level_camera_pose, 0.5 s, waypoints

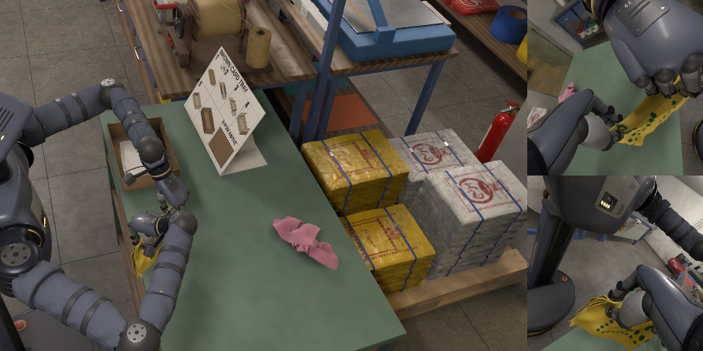R -212 1244 911, -17 98 10, -83 -20 52, 1, tips 14 32 125, 24 48 125, 7 49 126, -10 43 56, -22 42 51. L -143 1246 1022, -13 99 7, -83 -15 53, 0, tips 13 -35 125, 26 -48 125, 5 -50 125, -10 -43 56, -22 -42 51. Base. Camera 2270, 8 72 69, 99 -11 0
R447811478483598510417480552001t500500500i500500500m500500500r500500500l500500500 L464811506487599507417485553000t500500500i500500500m500500500r500500500l500500500 B500500500

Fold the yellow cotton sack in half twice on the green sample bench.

R432811459465593510411464529000t503525491i497490495m498487493l501499501 L442811490470595510410469530000t504475490i494511495m500511494l501501500
